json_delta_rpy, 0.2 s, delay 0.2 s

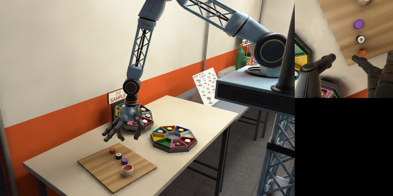R 578 299 96, 3 5 -100, 53 85 6, 48, tips 0 -37 176, 30 125 157, 0 35 178, -30 124 157. Camera -190 1100 717, 59 -73 -34, -77 -64 1

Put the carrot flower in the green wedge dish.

{"arm": {"position": {"x": 19.5, "y": 25.3, "z": -2.2}, "rotation": {"roll": -0.6, "pitch": 0.4, "yaw": 0.0}}}
